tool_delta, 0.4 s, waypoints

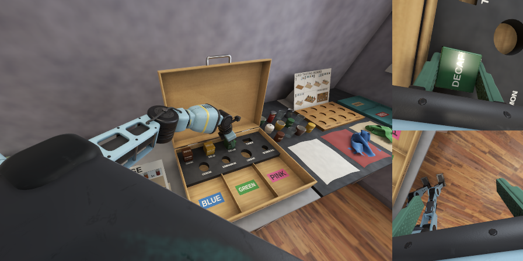R 563 209 86, 0 100 0, 90 0 -43, 110. L 200 572 515, 37 92 13, 33 0 -95, 49. Base. Head 26 43. Camera 1446, 0 68 73, 100 0 0

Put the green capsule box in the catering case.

R500500500 L500500500500500500515 B500500500 E500500
